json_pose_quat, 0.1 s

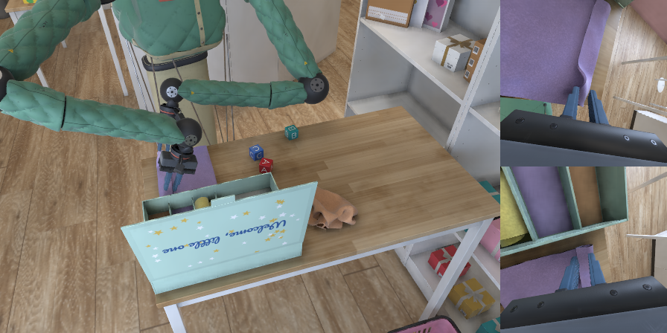R 566 -239 56, 1 -42 -91, -14 -90 42, 18. L 367 -207 57, 31 -41 -86, -13 -91 39, 18. Base. Camera 1492 -336 962, -67 28 -68, 42 91 -4
{"right": {"position": [0.566, -0.239, 0.056], "rotation": [0.215, 0.974, -0.066, 0.018], "gripper": 0.018}, "left": {"position": [0.367, -0.207, 0.057], "rotation": [0.210, 0.963, -0.031, 0.169], "gripper": 0.018}, "base": [0.000, 0.000, 0.000]}

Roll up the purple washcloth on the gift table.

{"right": {"position": [0.562, -0.241, 0.062], "rotation": [0.150, 0.986, -0.072, 0.016]}, "left": {"position": [0.374, -0.211, 0.064], "rotation": [0.152, 0.978, -0.052, 0.136]}, "base": [0.000, 0.000, -0.001]}
